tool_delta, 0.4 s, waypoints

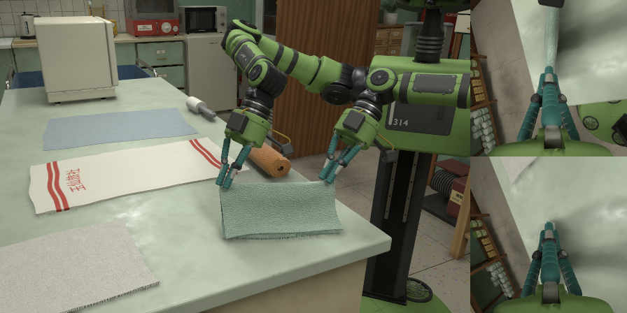R -20 362 739, -38 82 -42, -55 16 82, 7. L 193 360 761, -53 75 -40, -51 9 85, 6. Camera 466, 0 38 92, 100 0 0

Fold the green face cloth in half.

R444576519501500501501 L443576517501501501498
